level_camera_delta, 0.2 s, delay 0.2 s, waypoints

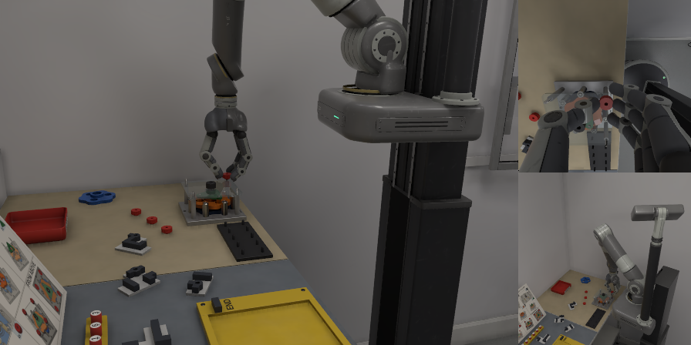R -84 370 1294, 0 100 0, 97 0 23, 20, tips 0 -20 175, 30 16 176, 0 23 178, -30 16 176. Base. Camera 467, 0 28 96, 100 -2 0

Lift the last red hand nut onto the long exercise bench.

R502500499500393500486t500508497i500498500m500490498r500499500 B500500500
